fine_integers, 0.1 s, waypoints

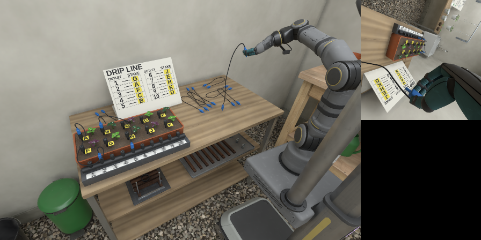R 469 46 1231, 86 23 -46, -33 94 -13, 8, tips 13 27 104, 17 48 105, 3 48 105. Base. Camera -227 688 1544, 71 -31 -63, -40 -92 0
46876,4568,123120,-4239,20000,709,801,1253,2727,10398,1718,4751,10525,309,4825,10518,0,0,0

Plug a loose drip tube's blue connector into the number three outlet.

46983,4488,123088,-4236,19998,714,0,1350,4246,9894,1728,3649,10150,341,4434,10263,-3254,2313,8
